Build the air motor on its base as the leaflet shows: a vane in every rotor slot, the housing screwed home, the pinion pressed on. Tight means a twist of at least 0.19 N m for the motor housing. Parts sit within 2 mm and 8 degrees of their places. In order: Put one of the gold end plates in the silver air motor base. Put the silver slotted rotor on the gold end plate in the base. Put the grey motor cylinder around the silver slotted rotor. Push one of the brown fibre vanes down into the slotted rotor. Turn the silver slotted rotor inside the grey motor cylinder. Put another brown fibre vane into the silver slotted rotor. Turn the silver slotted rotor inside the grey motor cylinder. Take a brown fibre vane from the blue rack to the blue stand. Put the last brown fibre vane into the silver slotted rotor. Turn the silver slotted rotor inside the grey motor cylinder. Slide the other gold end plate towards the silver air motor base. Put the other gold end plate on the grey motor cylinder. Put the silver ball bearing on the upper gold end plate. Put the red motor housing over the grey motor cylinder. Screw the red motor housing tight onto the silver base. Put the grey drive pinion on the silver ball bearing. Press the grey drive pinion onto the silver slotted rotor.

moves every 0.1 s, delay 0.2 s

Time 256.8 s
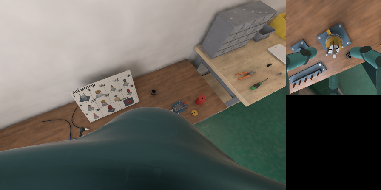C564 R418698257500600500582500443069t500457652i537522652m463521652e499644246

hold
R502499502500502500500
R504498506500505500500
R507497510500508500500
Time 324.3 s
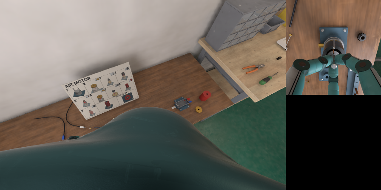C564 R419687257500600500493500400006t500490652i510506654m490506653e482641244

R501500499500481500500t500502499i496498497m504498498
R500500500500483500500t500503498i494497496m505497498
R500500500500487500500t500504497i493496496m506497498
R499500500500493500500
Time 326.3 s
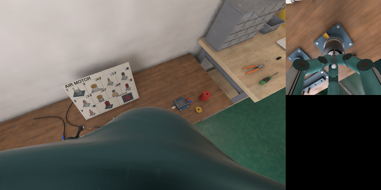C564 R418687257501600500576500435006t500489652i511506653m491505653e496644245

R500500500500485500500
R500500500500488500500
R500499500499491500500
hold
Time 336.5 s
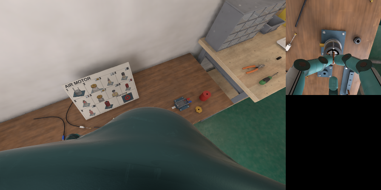C564 R422680258500600499497499400028t500490653i509505652m460523653e485642244

R500502499
hold
hold
hold
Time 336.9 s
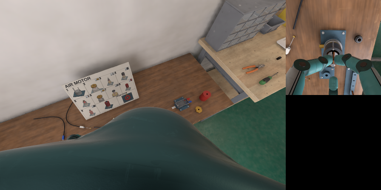C564 R422682258500600499492499400028t500490653i509505652m460523653e484641244

R498502501500499500500
R496503501500498500500
R496504500500498500500
R497505499
R499505500500499500500
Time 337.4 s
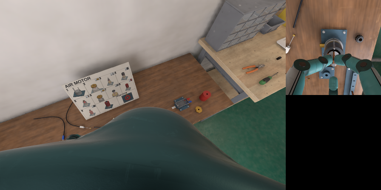C564 R420683258500600499494499400028t500490653i509505652m460523653e483641244

R500505500
hold
hold
hold
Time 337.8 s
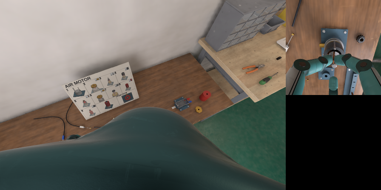C564 R420685258500600499495499400028t500490653i509505652m460523653e484641244

R500501500
R500502500
R500502501
R500502501
R500502501
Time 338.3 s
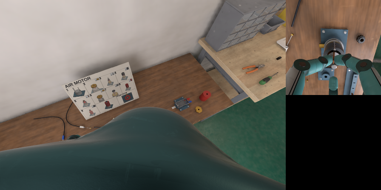C564 R420685258500600499495499400028t500490653i509505652m460523653e484641244

R500502500
R500502500
R500502500
hold
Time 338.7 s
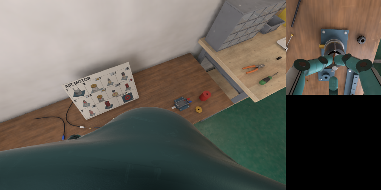C564 R420686258500600499495499400028t500490653i509505652m460523653e484641244

hold
hold
Rt500493500i505503500m506496501
hold
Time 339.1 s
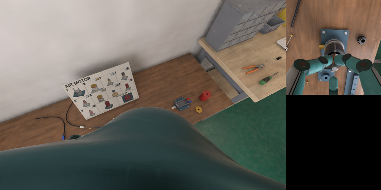C564 R420687258500600499495499400028t500490653i509505652m460523653e484641244

Rt500494500i505503500m507496501
Rm507496500
Rm508496500
Rm508496499
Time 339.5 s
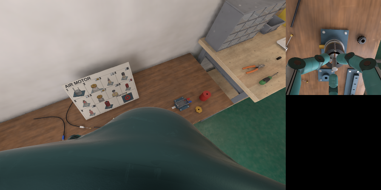C564 R420687258500600499495499400032t500483653i514508652m467519654e484641244

Rm508496499
Rm507496499
hold
hold
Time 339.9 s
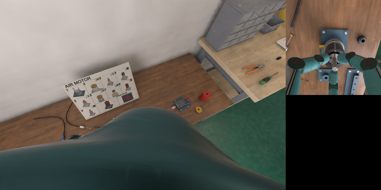C564 R420687258500600499495499400026t500482653i515509652m476514653e484641244

hold
R499500499500501500500
R498500497500503500500
R497500497500503500500
R497500497500502500500
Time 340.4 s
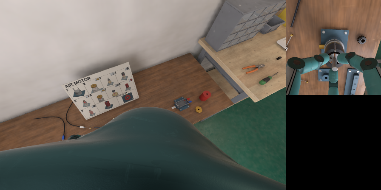C564 R420687258500600499495499400023t500482653i515509652m479512653e484641244

hold
R500500499500501500500
hold
hold
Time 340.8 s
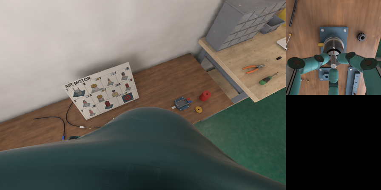C564 R419687257500600499492499400023t500482653i515509652m479512653e482641244

Rt500508500i495497500m505497501
hold
Rt500506500
Ri497498500m505497500
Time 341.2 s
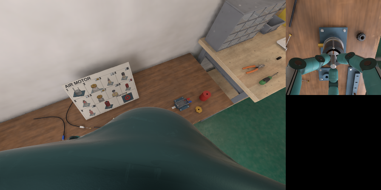C564 R419687257500600499491499400017t500486653i513508652m481511653e482641244

Rt500502499i497498500m506497499
Rt500503499i496497500m506496499
Rt500504498i495497499
Rt500504498i494496498m504498499
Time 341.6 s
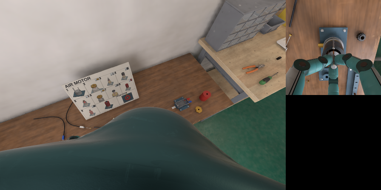C564 R419687257500600499491499400008t500489653i510506653m487507653e482641244

Ri493496497m506496498
Ri494497496m508496497
Rt500504497i496498497
hold
hold
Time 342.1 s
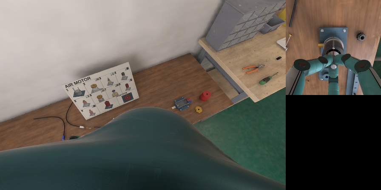C564 R419687257500600499491499400006t500489653i509505654m489506654e482641244

R500500500500497500500
R500500500500493500500
R500500500500488500500
R500500500500484500500
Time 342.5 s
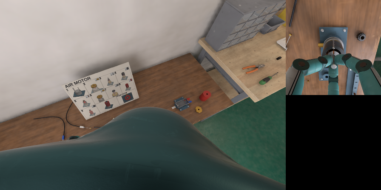C564 R419687257500600499492499400006t500490652i510506653m490506654e482641244

R500500499500482500500
R500499499500481500500
R500500500500481500500
R501500500500480500500
